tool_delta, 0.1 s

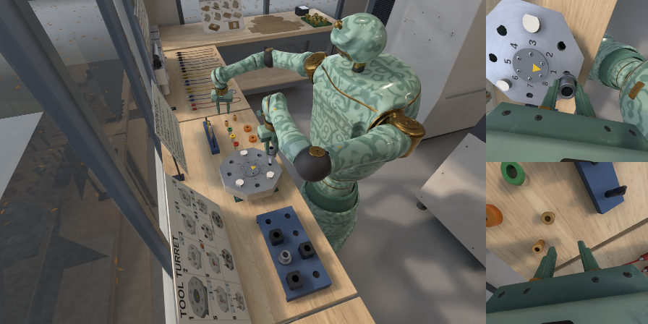R -129 763 1115, -1 100 0, -100 -1 7, 42. L 99 665 694, 1 100 0, 95 -1 30, 30. Base. Camera 1621, -2 73 69, 100 3 0

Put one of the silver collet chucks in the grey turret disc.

R500500500500500500500 L496499500500508500470 B500500500
